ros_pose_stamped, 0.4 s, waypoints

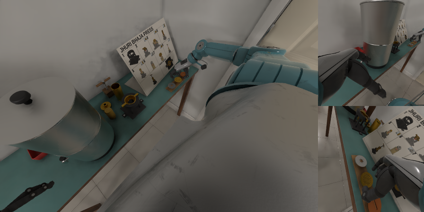R 392 -558 37, 0 0 -100, 77 64 0, 38, tips 15 10 114, 15 84 115, 6 44 74. L 313 205 152, -22 -63 -75, -94 33 0, 96, tips 15 12 123, 21 -106 124, 4 -106 125. Base. Camera 129 -52 569, 35 -40 -85, -76 -65 0
right_pose: {position: {x: 0.3918, y: -0.5576, z: 0.0372}, orientation: {x: -0.423, y: -0.906, z: 0.001, w: 0.002}}
right_gripper: {position: 0.0384}
right_thumb: {thumb_x: 0.0151, thumb_y: 0.0104, thumb_z: 0.1139}
right_index: {index_x: 0.0152, index_y: 0.0836, index_z: 0.1148}
right_middle: {middle_x: 0.0063, middle_y: 0.0439, middle_z: 0.0739}
left_pose: {position: {x: 0.3130, y: 0.2046, z: 0.1517}, orientation: {x: 0.540, y: -0.762, z: 0.205, w: 0.292}}
left_gripper: {position: 0.0960}
left_thumb: {thumb_x: 0.0151, thumb_y: 0.0120, thumb_z: 0.1231}
left_index: {index_x: 0.0212, index_y: -0.1056, index_z: 0.1242}
left_middle: {middle_x: 0.0041, middle_y: -0.1062, middle_z: 0.1253}
base: {forward: 0.0000, left: 0.0000, turn_left: 0.000}

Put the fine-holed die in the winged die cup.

right_pose: {position: {x: 0.3920, y: -0.5568, z: 0.0150}, orientation: {x: -0.424, y: -0.906, z: 0.001, w: 0.001}}
right_gripper: {position: 0.0387}
right_thumb: {thumb_x: 0.0152, thumb_y: 0.0102, thumb_z: 0.1138}
right_index: {index_x: 0.0152, index_y: 0.0837, index_z: 0.1148}
right_middle: {middle_x: 0.0062, middle_y: 0.0438, middle_z: 0.0747}
base: {forward: 0.0000, left: -0.0001, turn_left: 0.000}
